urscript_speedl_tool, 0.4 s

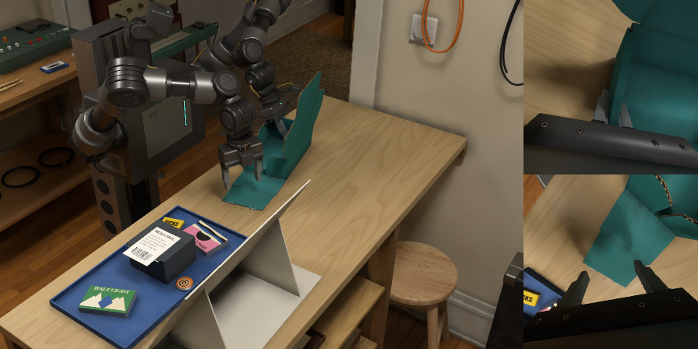R -65 969 1399, 2 100 4, 90 -4 43, 80. L 67 1008 1704, 39 90 -17, -40 0 -92, 9. Base. Camera 1879, -1 56 83, 100 1 0

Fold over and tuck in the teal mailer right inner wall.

speedl(in_tool([-0.007, -0.003, 0.033, 0.00, 0.01, -0.72]), a=5) # right
rq_move(69) # right
speedl(in_tool([0.000, 0.000, 0.000, 0.00, 0.00, 0.00]), a=5) # left
rq_move(240) # left
set_base([0.000, 0.000, 0.000])
